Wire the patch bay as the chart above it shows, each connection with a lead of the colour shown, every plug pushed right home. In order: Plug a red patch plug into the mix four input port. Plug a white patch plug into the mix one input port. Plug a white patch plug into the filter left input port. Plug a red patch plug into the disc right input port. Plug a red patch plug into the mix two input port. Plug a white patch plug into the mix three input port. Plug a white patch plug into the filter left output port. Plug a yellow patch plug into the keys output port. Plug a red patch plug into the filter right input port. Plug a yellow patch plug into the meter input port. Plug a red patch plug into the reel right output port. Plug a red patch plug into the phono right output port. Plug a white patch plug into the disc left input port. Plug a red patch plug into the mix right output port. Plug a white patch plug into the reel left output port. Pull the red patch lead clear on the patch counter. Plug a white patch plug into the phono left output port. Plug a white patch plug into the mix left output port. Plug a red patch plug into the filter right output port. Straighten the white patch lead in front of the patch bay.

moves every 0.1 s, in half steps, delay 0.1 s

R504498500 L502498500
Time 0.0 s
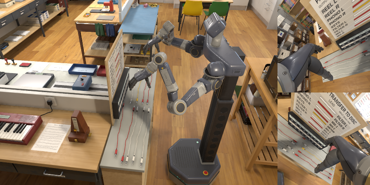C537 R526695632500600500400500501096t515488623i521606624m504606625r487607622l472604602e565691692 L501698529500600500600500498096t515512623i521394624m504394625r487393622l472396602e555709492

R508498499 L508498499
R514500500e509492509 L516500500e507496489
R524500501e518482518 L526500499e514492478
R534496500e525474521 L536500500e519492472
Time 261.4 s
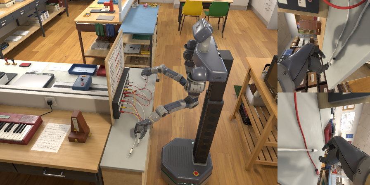C537 R515791705484570569401488489012t515527625i515567625m507543574r490540566l479539560e613776635 L498790507475570434596512476012t515473624i515434625m506456574r490460565l478461560e600767572

hold
hold
R501488496500496498500 L502510498t500499500
R503472492501492496500 L501522496t500495499i500504499l500500499
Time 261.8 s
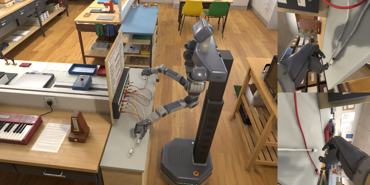C537 R515791705484571569401488489012t515527625i515567625m507543574r490540566l479539560e613776635 L498791507475570433596512477012t515473624i515434625m506456574r490460565l478461560e600766573

R504452481503484494500 L501528496t500498500i499502500
R506438471503478490500 L501528496t500496499i500503499
R507436463503472490500 L502524498t501492498i501507498m500500497r500499498l501499498
R511444456503466492500 L500518500t500501500i500499500m500500501r500500501l501500501
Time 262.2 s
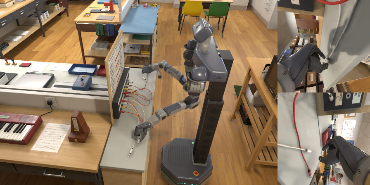C537 R516780700479570568403494475012t515527625i515567625m507543574r490540566l479539560e611776637 L498797506475570433596512477007t515469624i515437625m507456574r490460565l478461559e601767571

R510456450501466494500 L502512500t500504501m500500501
R510466448501466494500 L502508498t500506502i499495502l500500501
R509476446501464496500 L502506498500498500500t501506502i500499501
R511482446500464498500 Lt502501501i500502500
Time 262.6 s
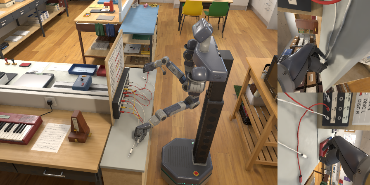C537 R517771689465570562413500451012t515527625i515567625m507543574r490540566l479539560e609776638 L498799507475570433596513477006t513467623i515435625m507456574r491460566l479461560e601767571

R511488446500464498500 Lt502498501i500506500
R511492446500464498500 Lt502497501
R511496444500464500500 Lt502497501i500505500
R509498446500464500500 Lt503500500i501502499
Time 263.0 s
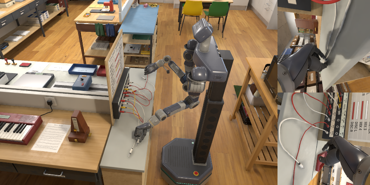C537 R518769677450571550430501429012t515527625i515567625m507543574r490540566l479539560e609776637 L498799506475570433597512477003t512466624i515439626m507456574r491460566l479461559e601767572

R507502447500466500500 Lt503494498i501509497m500500499r499500499l500500499
R505508445500466500500 Lt504487495i503515494m500500497r500500497l500500497
R505514443498464498500 Lt504482493i503518493r500500497
R503516445498464498500 Lm500500497r500500497l501500497
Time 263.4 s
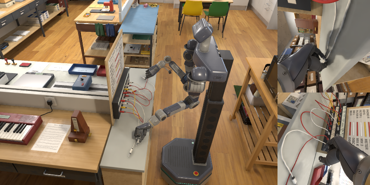C537 R519770664438570535451501413012t515527625i515567625m507543574r490540566l479539560e611776636 L498799506475570433597512477001t512465624i516442625m507456572r490460564l479461557e601767572

R501522447500464500500 L502504500m500500497r500500497l501499498
R502528449500466500500 Lm500500497r500500497l501499498
R500530456500472500500 Lt505483495m500500497r500500497l500500498
R498528464500478500500
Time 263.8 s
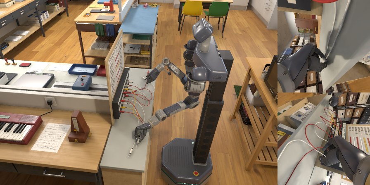C537 R519776653432571518475501403012t515527625i515567625m507543574r490540566l479539560e612776636 L498799506475570433597512477000t512464623i516442625m507456569r490460561l479460555e601767572

R499522474498484500500 Lm500500497r500499497l500500498
R500514484500490500500
R501506492500494500500 Lm500500497l500499498
R501502496 Lm500500497r499499499
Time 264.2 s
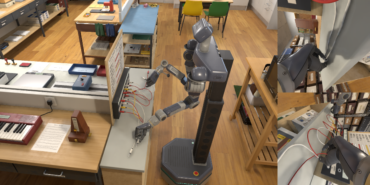C537 R518780647430571510486501401012t515527625i515567625m507543574r490540566l479539560e613775635 L498799506475570433597512477000t512464624i516442625m507456566r491459558l479460552e601767572

hold
hold
R504506498500504500500t500504499i500497499 L502490504500504496500m500499499r500499499l500499499e496500502
R506514497500510500500t501508498i501493498m500500498r500501499l500500499 L501474510499508492500e494500499
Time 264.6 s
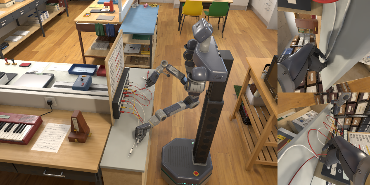C537 R518780647430571510486500401012t515528625i515566625m507543574r490540566l479539560e613776636 L498799506475570433597512477001t512464624i516442625m507456563r490459557l478459551e601767572

R507520495500512500500t500502500i500499500m499500500r500501500l500501500 L500446516497514490500t504486495i502514495r500499499e496506486
R509526495500512500500t500504499i500497499m500500499r500500499l500500499 L499422524497520488500t503491497i502508497r500499499e496516468
R510528497500512500500t500507498i500493498m500500497r500500497l500500497 L496408531497528490500t502493498i501507498
R508524497500510500500t500497501i499501501m500500501r500500501l500500501 L494406533497532492500t501491497i501509497e490542384
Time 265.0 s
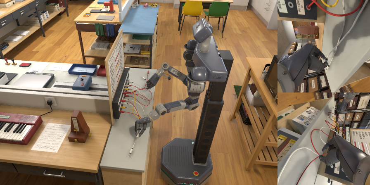C537 R519786647432571516477500403004t515533623i516562624m506543573r490540565l479539559e619774632 L497786511472570434593504465002t514465624i516441625m507455562r490457556l478458551e600768569

R504520498500506500500i499504502 L492412533499534494500t501489496i501511496e485544335
R501514496500504502500l500500502 L492422533500534496500t501486495i502514495e472526310
R501510496 L490430535500536498500t502484495i503516495e459504322
R504506498500502500500t500499500 L489432538502536500500t502483494i503517494
